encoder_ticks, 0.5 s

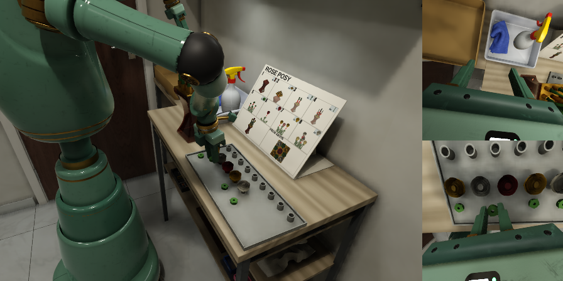R joints 74 52 -119 103 67 -56 83, 385 -285 863, 16 1 -99, 6 -100 0, 21. L joints 84 48 -75 94 101 -98 68, 565 261 1162, 38 -4 -93, -12 -99 0, 70. Torso joints 459. Base. Camera -7 -906 1393, 45 72 -53, 85 -52 1
2887,2636,689,3224,2808,1414,2994,21,3000,2589,1199,3119,3193,933,2826,70,459,0,0,2048

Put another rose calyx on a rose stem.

3067,2610,710,3362,3008,1230,3088,0,3001,2589,1199,3120,3195,931,2827,70,458,0,0,2048
